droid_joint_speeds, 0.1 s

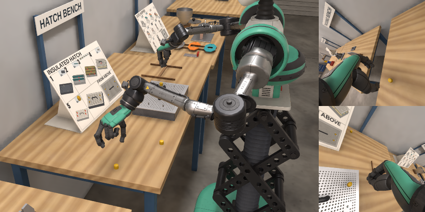R joints 57 56 -62 119 34 -96 83, 479 -238 140, -2 -5 -100, 86 -51 1, 0, tips 15 48 122, 24 51 126, 5 46 123, -10 42 57, -22 42 52. L joints 24 70 -25 107 33 -81 65, 482 463 125, -5 12 -99, -76 -65 -4, 54, tips 15 -13 124, 24 -80 125, 6 -85 125, -10 -40 66, -21 -39 59. Torso joints 306. Base. Camera 61 1415 831, 22 -85 -48, -96 -26 1

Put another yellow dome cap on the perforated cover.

[-0.03, 0.44, 0.10, -0.10, 0.08, 0.18, -0.44, 1.00, 0.000, 0.000, 0.000, 0.000, 0.000, 0.000, 0.000, 0.000, 0.000, 0.000, 0.000, 0.000, 0.000, 0.000, 0.000, -0.45, 0.06, 0.07, -0.03, 0.00, 0.45, 0.49, 0.63, 0.000, -0.025, 0.000, 0.000, 0.009, 0.000, 0.000, 0.040, -0.001, 0.000, 0.000, 0.000, 0.000, 0.000, 0.000, 0.000, 0.000, 0.000, 0.00]
